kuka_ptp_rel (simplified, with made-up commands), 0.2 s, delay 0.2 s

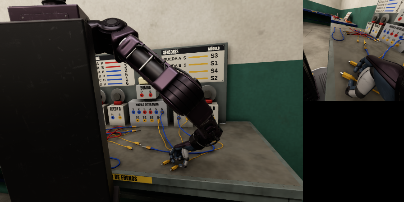R joints -53 30 30 81 103 -71 -85, 52 -351 11, -22 38 -90, 86 51 0, 13, tips 14 21 91, 14 58 91, 5 37 62, -8 34 56, -18 33 50. Torso joints 884. Base. Camera -543 -204 423, 97 -11 -22, -13 -99 -7

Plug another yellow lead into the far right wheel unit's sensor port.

PTP_REL {A1 0.74, A2 0.03, A3 -0.42, A4 -1.05, A5 -0.08, A6 -0.03, A7 -0.52}
GRIP(13.4)
